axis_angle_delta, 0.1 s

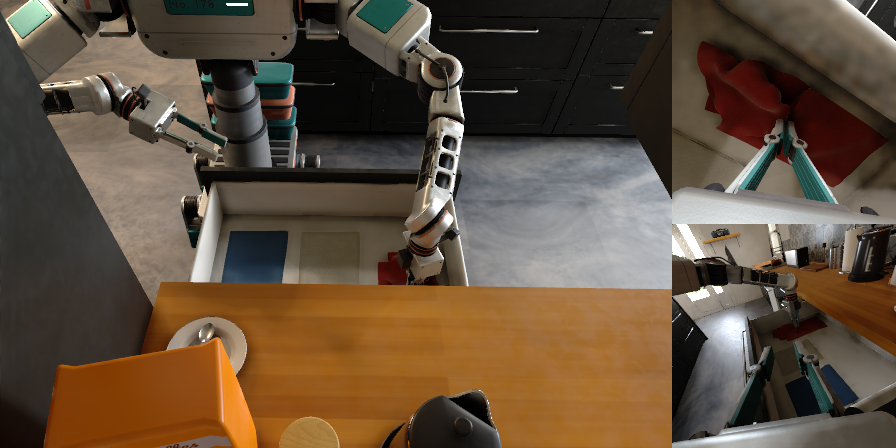R 431 31 1035, 23 90 -36, 97 -26 -2, 36. L 618 502 747, -1 0 -100, 95 33 -1, 2. Camera 1275 317 1791, -63 -1 -77, -1 100 0

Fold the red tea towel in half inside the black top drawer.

right position: 0.0 0.0 0.0; rotation: 0.34 0.90 0.29 0.1
left position: 0.0 0.0 -0.4; rotation: 0.41 -0.26 0.87 1.0; gripper: 0.0
